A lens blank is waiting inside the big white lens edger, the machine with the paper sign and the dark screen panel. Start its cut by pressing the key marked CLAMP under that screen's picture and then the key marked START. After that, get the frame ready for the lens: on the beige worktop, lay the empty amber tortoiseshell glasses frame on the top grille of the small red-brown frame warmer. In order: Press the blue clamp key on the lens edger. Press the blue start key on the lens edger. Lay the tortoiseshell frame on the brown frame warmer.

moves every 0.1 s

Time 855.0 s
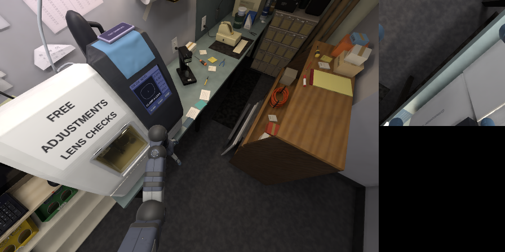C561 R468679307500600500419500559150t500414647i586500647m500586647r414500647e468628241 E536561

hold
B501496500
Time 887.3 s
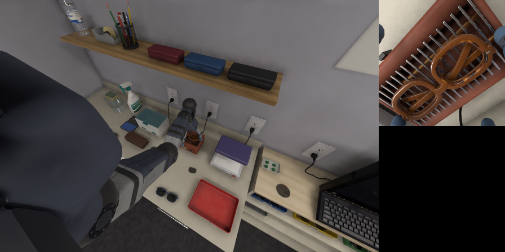C551 R499677374500600500547500588150t500414647i582500648m500586647r418500648e475623312 E622552

hold
Ri503500499r497500499
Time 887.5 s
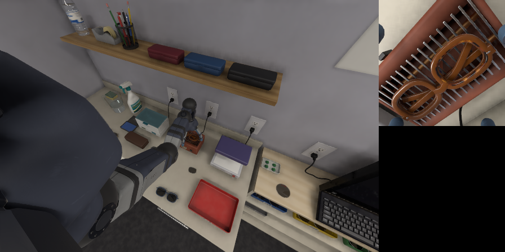C551 R499677374500600500547500588150t500414647i586500647m500586647r414500647e475623312 E622552

hold
hold
R500491500503500499500
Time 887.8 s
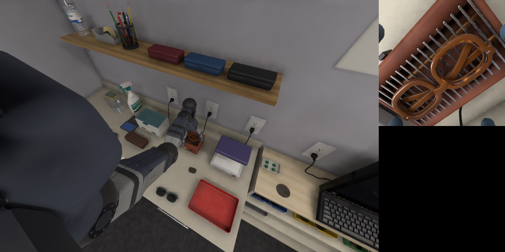C551 R499676374500600501547499588150t500414647i586500647m500586647r414500647e475623312 E622552

R500482500505500498500
R500480499508500497500
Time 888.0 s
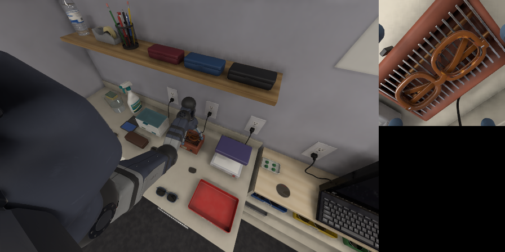C551 R499672375502600506547494588150t500414647i586500647m500586647r414500647e475624311 E622552

R499481498511500496500
R497479492514500495500
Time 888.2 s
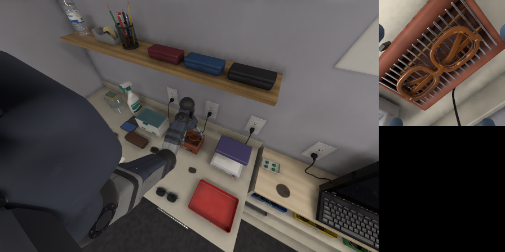C551 R499668374505599515547484587150t500414647i586500647m500586647r414500647e473627307 E622552

R495476487515500495500
R490481473514500495500
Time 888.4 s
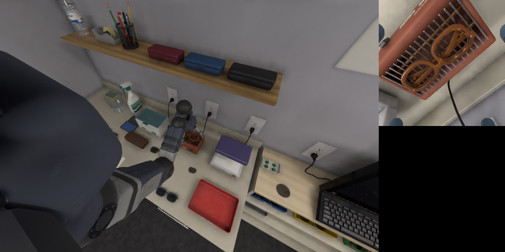C551 R497662371509596526546473584150t500414647i586500647m500586647r414500647e471632301 E622552

R486488461512500496500
R484495456509500497500
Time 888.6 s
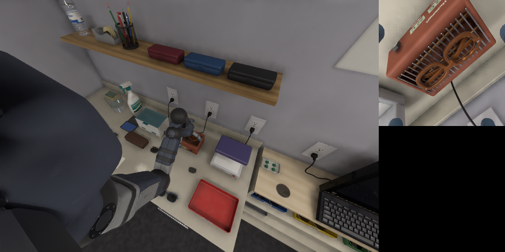C551 R494660362512593534545464582150t500414647i586500647m500586647r414500647e467637291 E622552

R486497461506500498500
R487498466503500498500
